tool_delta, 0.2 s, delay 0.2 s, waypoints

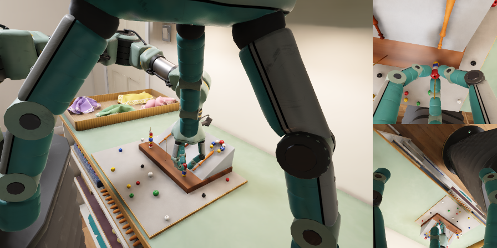R -3 88 115, 0 100 0, -79 0 62, 142, tips 0 -82 147, 71 41 147, -71 41 147. L 21 373 546, -3 100 2, 98 3 -21, 13, tips 0 14 146, 12 -7 146, -13 -7 147. Base. Camera 448, 3 41 91, 100 -7 0

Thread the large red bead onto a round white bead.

R500500500500500501500 L500500500500500500509t500504500i504498500m497499500 B500500500
